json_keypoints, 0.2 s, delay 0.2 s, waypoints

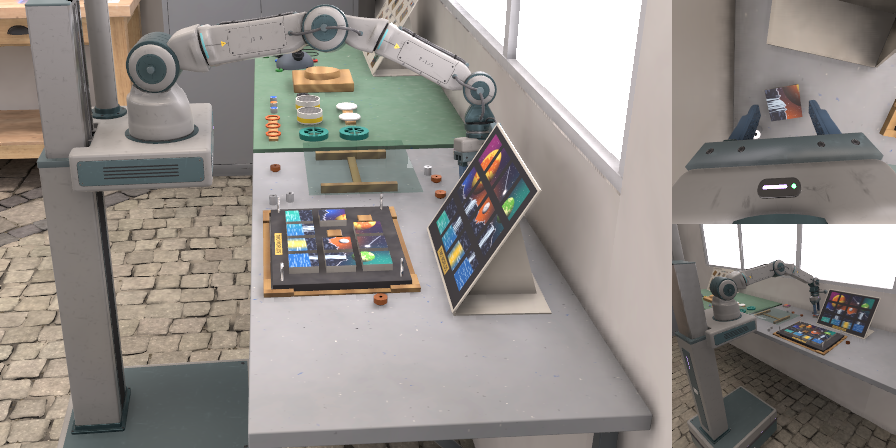R 758 -196 52, 4 -20 -98, -98 -20 0, 70. Base. Camera 228 -2016 822, 10 90 -41, 99 -11 0
{"arm": {"points": [753.0, -171.5, 169.8, 802.1, -186.9, 52.4, 713.8, -205.3, 52.5]}, "base": [0.0, 0.0, 0.000]}

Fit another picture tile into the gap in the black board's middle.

{"arm": {"points": [751.0, -171.7, 161.9, 800.0, -186.5, 44.4, 711.9, -205.2, 44.5]}}
